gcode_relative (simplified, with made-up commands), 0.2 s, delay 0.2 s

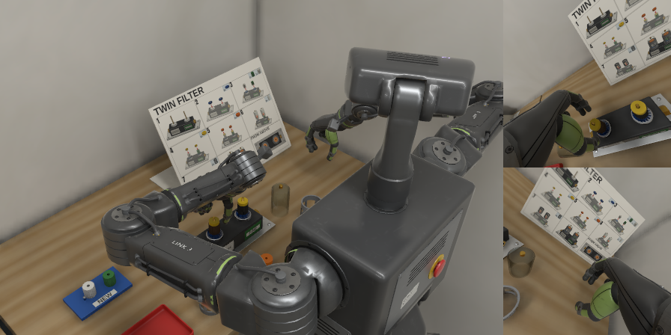R 426 -410 953, 0 1 -100, 100 -2 0, 42, tips 15 18 125, 23 75 125, 6 75 125, -10 40 66, -21 39 60. L 459 -32 955, 1 0 -100, -99 -17 -1, 50, tips 15 -14 124, 24 -79 125, 7 -79 125, -10 -40 66, -22 -39 60. Base. Camera -261 610 1862, 53 -57 -62, -73 -69 1

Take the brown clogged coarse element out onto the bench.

T1 G91 G1 X0.0 Y0.0 Z0.0 A0.0 B0.0 C0.0 S42.6
T2 G91 G1 X0.5 Y0.0 Z-13.0 A0.0 B0.0 C0.0 S21.3
T2 M100 (thumb) 0.0 -2.9 0.0
T2 M100 (index) 0.0 1.1 0.0
T2 M100 (middle) 0.0 1.1 0.0
